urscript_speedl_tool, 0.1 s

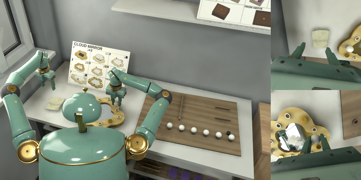R -90 1054 1116, 1 100 -1, 94 -1 -33, 30. L -518 1022 1227, 0 100 0, 92 0 -40, 70. Base. Camera 1163, 1 65 76, 100 -2 0

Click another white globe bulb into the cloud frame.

speedl(in_tool([-0.002, -0.215, 0.001, 0.00, 0.00, 0.00]), a=5) # right
rq_move(200) # right
speedl(in_tool([0.000, 0.000, 0.000, 0.00, 0.00, 0.00]), a=5) # left
rq_move(93) # left
set_base([0.000, 0.000, 0.00])
